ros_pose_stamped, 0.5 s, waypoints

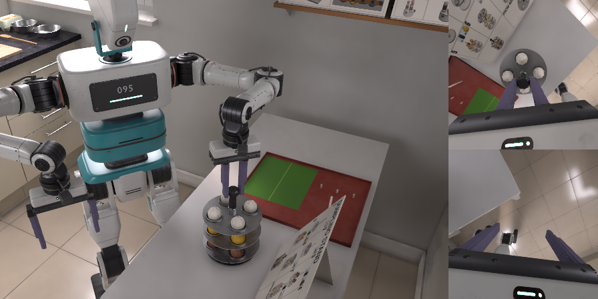R 409 -251 938, 0 0 -100, 1 -100 0, 128. L 509 191 1011, 0 0 -100, -13 -99 0, 35. Base. Camera 1292 -235 1758, -74 37 -56, 44 90 2
right_pose: {position: {x: 0.4088, y: -0.2511, z: 0.9381}, orientation: {x: -1.000, y: -0.004, z: 0.001, w: 0.001}}
right_gripper: {position: 0.1280}
left_pose: {position: {x: 0.5087, y: 0.1913, z: 1.0113}, orientation: {x: 0.998, y: -0.065, z: 0.001, w: 0.001}}
left_gripper: {position: 0.0347}
base: {forward: 0.0000, left: 0.0000, turn_left: 0.000}

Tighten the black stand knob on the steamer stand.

right_pose: {position: {x: 0.4085, y: -0.2510, z: 0.9383}, orientation: {x: -1.000, y: -0.004, z: 0.001, w: 0.000}}
left_pose: {position: {x: 0.5073, y: 0.1939, z: 1.0113}, orientation: {x: 0.970, y: -0.245, z: -0.002, w: 0.000}}
left_gripper: {position: 0.0318}
base: {forward: -0.0002, left: 0.0000, turn_left: 0.000}
